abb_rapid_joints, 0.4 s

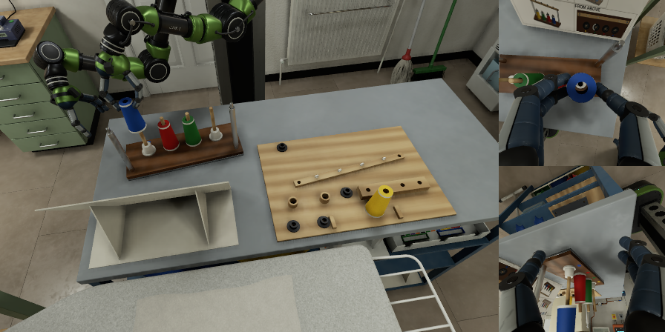R joints 70 20 103 46 -104 159, 346 -602 96, 14 39 -91, -94 33 0, 110, tips 0 -65 146, 12 62 147, -12 63 147. L joints -64 58 61 -2 -73 144, 466 -440 235, 44 2 -90, 0 -100 -2, 33, tips 0 25 145, 12 -24 146, -12 -25 147. Torso joints 597. Base. Camera 1207 -209 813, -59 10 -80, 21 98 -4
T_ROB_R: MoveAbsJ [69.5,20.5,103.4,46.3,-104.1,158.9], vmax, fine, tool0;
T_ROB_R: g_MoveTo 110.1;
T_ROB_R: Set_thumb [0.0,-64.6,146.0];
T_ROB_R: Set_index [11.5,62.3,147.1];
T_ROB_R: Set_middle [-11.5,62.9,146.8];
T_ROB_L: MoveAbsJ [-64.2,57.7,60.5,-1.9,-72.9,144.4], vmax, fine, tool0;
T_ROB_L: g_MoveTo 32.5;
T_ROB_L: Set_thumb [0.0,25.0,145.4];
T_ROB_L: Set_index [11.5,-23.8,146.3];
T_ROB_L: Set_middle [-11.5,-25.4,146.7];
Set_torso [597.5];
Set_base [0.0,0.0,0.0];

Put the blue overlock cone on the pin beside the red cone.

T_ROB_R: g_MoveTo 110.3;
T_ROB_R: Set_thumb [0.0,-64.6,146.1];
T_ROB_R: Set_index [11.5,62.7,147.0];
T_ROB_R: Set_middle [-11.5,63.3,146.7];
T_ROB_L: MoveAbsJ [-64.1,54.4,58.6,-1.8,-67.8,144.4], vmax, fine, tool0;
T_ROB_L: g_MoveTo 17.7;
T_ROB_L: Set_thumb [0.0,12.8,142.1];
T_ROB_L: Set_index [11.5,-14.8,144.0];
T_ROB_L: Set_middle [-11.5,-14.4,143.8];
